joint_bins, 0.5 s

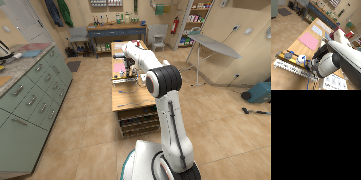R joints -28 35 68 -25 48 8, 752 362 161, 0 0 -100, 97 25 0, 29, tips 21 40 176, 33 91 178, 8 90 177, -15 60 80, -31 59 72. Torso joints 480. Camera 21 170 686, 67 10 -74, 16 -99 0

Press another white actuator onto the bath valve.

127 129 129 128 126 130 26 128 128 128 128 128 128 128 128 128 128 128 128 128 128 128 128
